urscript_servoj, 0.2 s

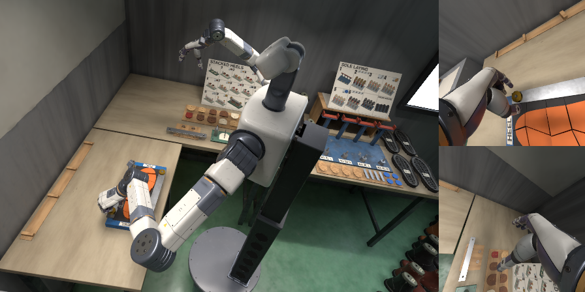R joints 72 62 -43 112 -112 94 -141, 538 -317 432, 0 0 -100, 100 0 0, 96, tips 15 -12 123, 21 106 124, 4 106 125, -13 107 122, -28 104 102. L joints 26 58 -54 111 17 -78 92, 488 347 67, 1 0 -100, -78 -63 0, 28, tips 15 -17 124, 15 -76 126, 7 -43 74, -10 -40 66, -21 -39 60. Torso joints 815. Camera -39 786 1066, 22 -70 -68, -89 -43 16
servoj([1.2617, 1.0877, -0.7544, 1.9599, -1.9603, 1.6464, -2.4576]) # right
rq_move(0) # right
set_thumb([0.015, -0.012, 0.123]) # right
set_index([0.021, 0.106, 0.124]) # right
set_middle([0.004, 0.106, 0.125]) # right
set_ring([-0.013, 0.107, 0.122]) # right
set_little([-0.028, 0.104, 0.102]) # right
servoj([0.4496, 1.0160, -0.9417, 1.9361, 0.2896, -1.3682, 1.5982]) # left
rq_move(181) # left
set_thumb([0.015, -0.017, 0.124]) # left
set_index([0.015, -0.076, 0.126]) # left
set_middle([0.007, -0.043, 0.074]) # left
set_ring([-0.010, -0.040, 0.066]) # left
set_little([-0.021, -0.039, 0.060]) # left
set_torso([0.815])

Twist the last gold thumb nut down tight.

servoj([1.2602, 1.0888, -0.7544, 1.9611, -1.9605, 1.6449, -2.4569]) # right
servoj([0.4678, 0.9719, -0.9500, 1.9030, 0.2886, -1.4626, 1.6876]) # left
rq_move(182) # left
set_thumb([0.014, -0.017, 0.124]) # left
set_ring([-0.010, -0.041, 0.066]) # left
set_little([-0.021, -0.039, 0.059]) # left
